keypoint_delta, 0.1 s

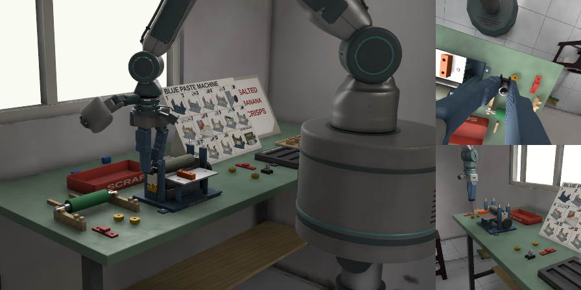R -166 387 1302, 0 100 0, -64 0 -77, 16. Camera 533, 1 24 97, 100 -2 0

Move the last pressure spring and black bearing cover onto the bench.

R503542472494501495501500503
